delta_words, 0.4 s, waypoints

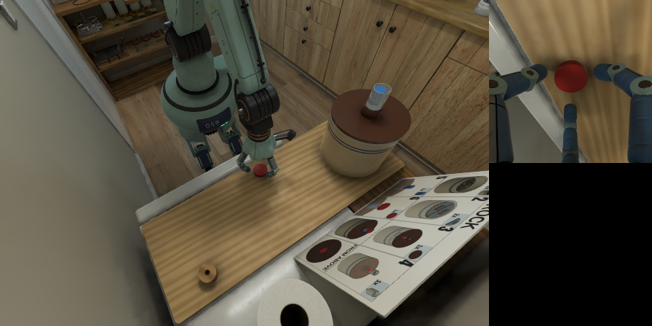R 3 597 390, 0 100 0, -30 0 -96, 61, tips 0 -39 146, 33 19 147, -34 19 147. Base. Camera 647, -6 83 56, 100 8 0

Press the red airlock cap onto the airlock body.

R left 1 down 17 near 1 open 1t500501500i500500500m500500500 B500500500
